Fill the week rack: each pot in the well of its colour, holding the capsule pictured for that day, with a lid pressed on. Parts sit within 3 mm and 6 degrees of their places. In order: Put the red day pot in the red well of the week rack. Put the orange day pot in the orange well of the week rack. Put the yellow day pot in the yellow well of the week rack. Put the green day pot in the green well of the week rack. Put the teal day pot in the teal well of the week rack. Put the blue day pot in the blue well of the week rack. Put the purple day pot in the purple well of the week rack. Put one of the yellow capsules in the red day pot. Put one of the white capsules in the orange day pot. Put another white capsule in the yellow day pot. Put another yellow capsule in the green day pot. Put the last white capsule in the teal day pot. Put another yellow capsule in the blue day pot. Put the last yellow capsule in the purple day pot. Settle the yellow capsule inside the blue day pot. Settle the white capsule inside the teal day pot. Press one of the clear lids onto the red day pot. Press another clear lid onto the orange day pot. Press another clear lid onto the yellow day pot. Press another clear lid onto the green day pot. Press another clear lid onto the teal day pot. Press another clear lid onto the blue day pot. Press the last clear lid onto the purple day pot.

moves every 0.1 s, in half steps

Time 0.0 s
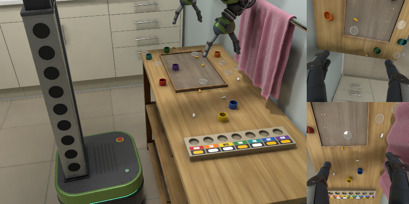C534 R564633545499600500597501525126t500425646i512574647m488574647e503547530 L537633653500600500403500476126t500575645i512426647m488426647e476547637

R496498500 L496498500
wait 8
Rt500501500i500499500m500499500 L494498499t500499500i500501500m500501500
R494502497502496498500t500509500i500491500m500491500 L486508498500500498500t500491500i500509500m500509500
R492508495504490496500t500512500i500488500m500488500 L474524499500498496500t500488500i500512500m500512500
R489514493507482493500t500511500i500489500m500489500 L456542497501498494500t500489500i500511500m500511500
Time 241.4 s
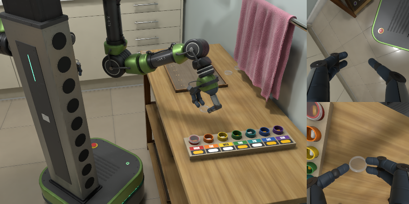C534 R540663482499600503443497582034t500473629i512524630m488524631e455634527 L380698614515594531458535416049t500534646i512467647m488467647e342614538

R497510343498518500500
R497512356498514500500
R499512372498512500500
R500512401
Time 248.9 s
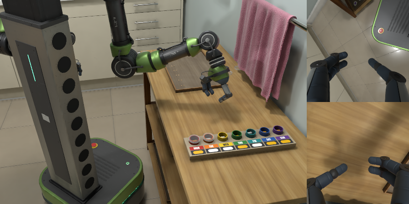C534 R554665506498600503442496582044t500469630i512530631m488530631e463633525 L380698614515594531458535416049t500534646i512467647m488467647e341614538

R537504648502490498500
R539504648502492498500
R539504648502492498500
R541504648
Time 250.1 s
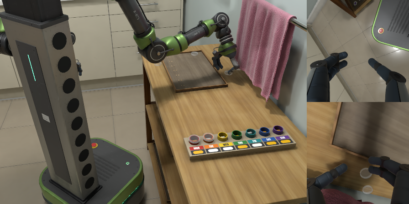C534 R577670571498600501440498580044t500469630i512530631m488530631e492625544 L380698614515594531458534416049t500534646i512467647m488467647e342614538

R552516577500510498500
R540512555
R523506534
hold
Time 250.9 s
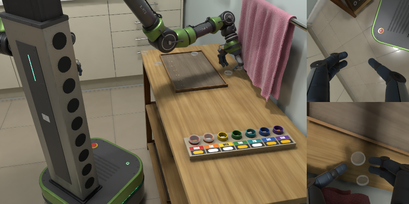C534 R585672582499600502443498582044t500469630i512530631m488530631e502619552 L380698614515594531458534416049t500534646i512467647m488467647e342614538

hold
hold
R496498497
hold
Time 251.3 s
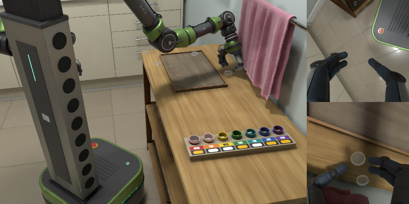C534 R585672582499600502443498582044t500469630i512530631m488530631e501619552 L380698614515594531458534416049t500534646i512467647m488467647e342614538

hold
hold
hold
hold
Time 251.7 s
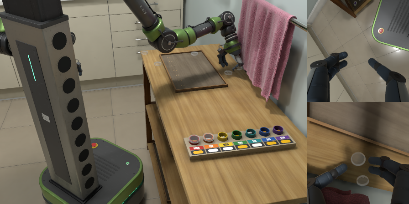C534 R585673582499600502443498582044t500469630i512530631m488530631e501619551 L380698614515594531458534416049t500534646i512467647m488467647e342614538

hold
hold
R498500500
R498512500
R496526499
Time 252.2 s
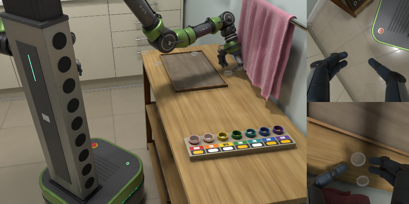C534 R585673582499600502443498582044t500469630i512530631m488530631e501619551 L380698614515594531458534416049t500534646i512467647m488467647e342614538

R496536499
R496536499
R498530500
R498520500
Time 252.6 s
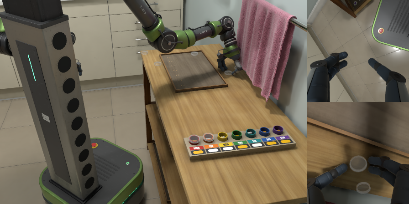C534 R585679582499600502443498582044t500469630i512530631m488530631e501619551 L380698614515594531458534416049t500534646i512467647m488467647e342614538

R498512500
hold
hold
hold
R498506500502500502500t500503501i500495500m500496500
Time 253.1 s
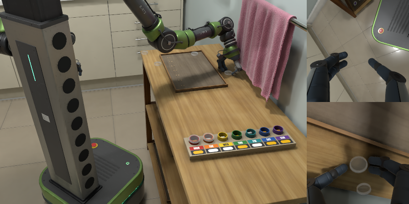C534 R585679582500600501443499582043t500470629i512530631m488530631e501619552 L380698614515594531458534416049t500534646i512467647m488467647e342614538

Rt500504501m500495500
Ri500495500m500495500
Rt500504501i500495500m500495500
Rt500504501i500495500m500495500
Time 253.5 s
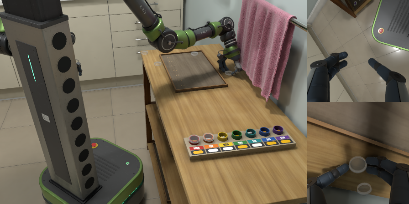C534 R585679582499600501444499583034t500473629i512524631m488524631e502619552 L380698614515594531458535416049t500534646i512467647m488467647e342614538

Rt500500501i500498500m500495500
Rt500501500i500499499m500499499
Ri500499499
R496506499
R496504499
R496500501
hold
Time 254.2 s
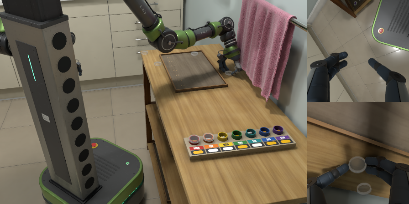C534 R585679582499600502444498582033t500473629i512523631m488523630e501619552 L380698614515594531458534416049t500534646i512467647m488467647e342614538

R496498501
R496494499
R496488499
R496476499
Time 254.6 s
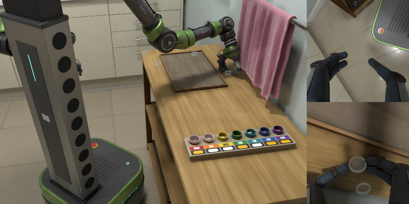C534 R585679582499600502443498582033t500473629i512523631m488523630e501619551 L380698614515594531458534416049t500534646i512467647m488467647e342614538

R495466495
R488456486500496500500
R481448470500494500500
R464446446500492500500
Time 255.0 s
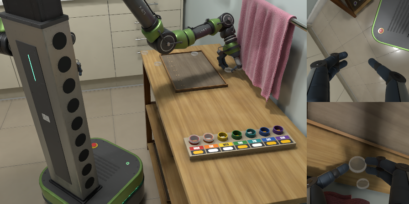C534 R584673581499600502442498582033t500473630i512523631m488523630e500620550 L380698614515594531458534416049t500534646i512467647m488467647e342614538

R450448423500490500500
R440456397500490500500
R435462378
R438470360
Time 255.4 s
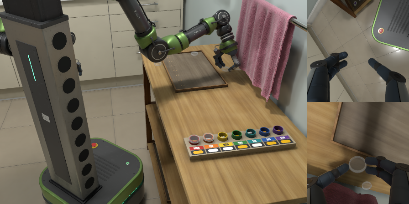C534 R576666567499600502438498579033t500473630i512523631m488523630e490626542 L380698614515594531458534416049t500534646i512467647m488467647e342614538

R443476351
R450482346
R456488345498502500500
R461492344498506500500
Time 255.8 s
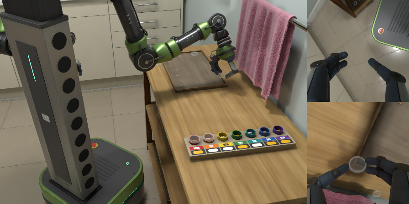C534 R568663544499600503438497578033t500473630i512523631m488523630e479631532 L380698614515594531458534416049t500534646i512467647m488467647e342614538

R465494342498508500500
R467496341498510500500
R469498341498510500500
R471498341498510500500
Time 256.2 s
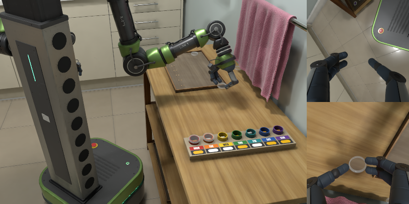C534 R564663523499600502441498581033t500473630i512523631m488523630e472633527 L380698614515594531458534416049t500534646i512467647m488467647e342614538

R471498343500510500500
R471498343498510500500
R471500343498510500500
R471502343498510500500
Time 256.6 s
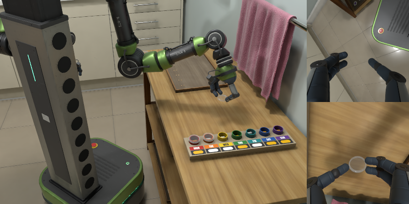C534 R559663496499600503446497584033t500473630i512523631m488523630e470633524 L380698614515594531458535416049t500534646i512467647m488467647e342614538

R473504344498510500500
R473508344498510500500
R473510344498508500500
R475512356
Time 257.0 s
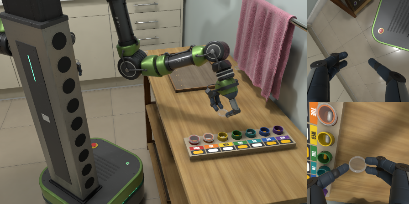C534 R556664473499600503450497587033t500473630i512523631m488523630e472632520 L380698614515594531458535416049t500534646i512467647m488467647e342614538

R478512373498504500500
R482512400
R488510427
R491506456
